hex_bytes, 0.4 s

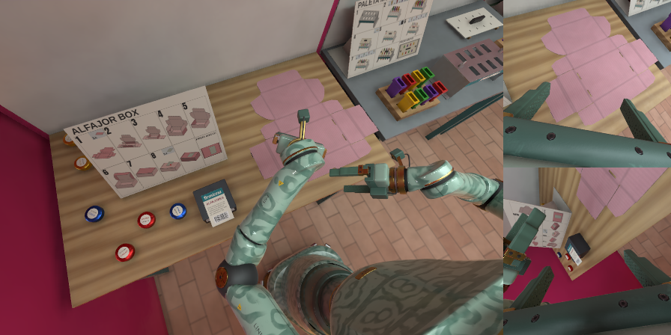R 275 603 195, -75 64 18, 62 77 -14, 110. L 156 585 311, 18 77 61, 96 0 -29, 110. Base. Camera 1636, 3 93 36, 100 -3 0

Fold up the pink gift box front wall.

80080080080080080000080080080080080080000073046577E
